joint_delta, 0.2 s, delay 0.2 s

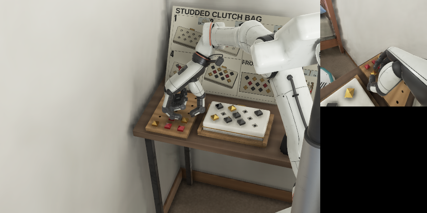R joints 2 39 79 11 92 -115, 613 125 16, -34 4 -94, 20 98 -3, 12, tips 24 43 154, 25 91 157, 9 62 105, -14 57 94, -30 56 85. Torso joints 355. Camera -431 504 1026, 73 -21 -65, -34 -94 -9

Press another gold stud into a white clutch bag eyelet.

R497511503510483500499t500499500i500500500m500501500r500500499l500500500
